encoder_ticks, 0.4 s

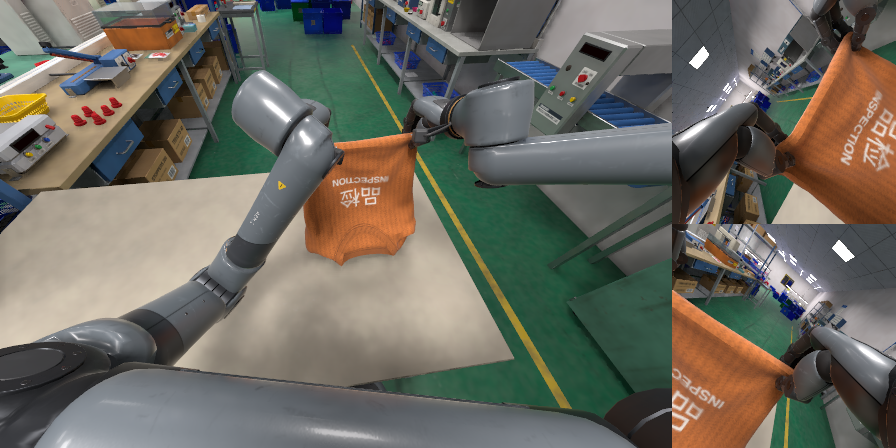R joints 121 81 -125 130 32 -38 97, 601 -123 291, 36 9 -93, 90 22 37, 4, tips 15 38 122, 24 57 124, 6 59 126, -13 50 121. L joints 34 13 -26 128 -3 -103 19, 552 90 294, 37 13 -92, -91 26 -32, 3, tips 18 -35 124, 24 -54 126, 6 -54 126, -13 -48 121. Torso joints 628. Base. Head 5 52. Camera 125 6 575, 61 5 -79, 9 -100 0
3430,2973,622,3524,2407,1616,3148,4,15,38,122,24,57,124,6,59,126,-13,50,121,2440,2191,1756,3506,2013,879,2261,3,18,-35,124,24,-54,126,6,-54,126,-13,-48,121,628,0,0,2048,2105,2641

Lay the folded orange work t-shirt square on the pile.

3370,2892,640,3433,2390,1646,3180,0,21,64,111,23,41,118,6,48,120,-13,50,121,2423,2203,1778,3442,2045,952,2255,0,21,-65,110,22,-33,116,6,-42,119,-13,-48,121,627,0,0,2048,2104,2640
